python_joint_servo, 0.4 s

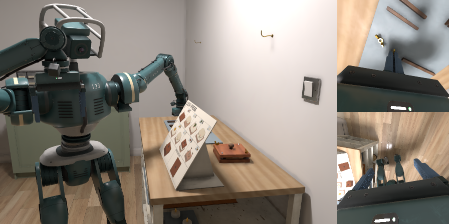R joints 107 32 -70 100 -69 115 -105, 397 -125 334, 0 0 -100, 0 -100 0, 110. L joints 35 125 -138 75 9 44 51, -170 681 36, 0 0 -100, 13 99 0, 2. Torso joints 367. Base. Camera 1178 -251 516, -83 51 -23, 53 85 0
right.servo_j([1.861, 0.563, -1.215, 1.740, -1.210, 2.015, -1.837])
right.gripper.move(0.110)
left.servo_j([0.616, 2.178, -2.402, 1.306, 0.154, 0.760, 0.887])
left.gripper.move(0.002)
torso.move(0.367)
base.move(0.000, 0.000, 0.000)

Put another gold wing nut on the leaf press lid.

left.servo_j([0.315, 2.160, -2.093, 1.368, 0.180, 0.774, 1.134])
left.gripper.move(0.000)
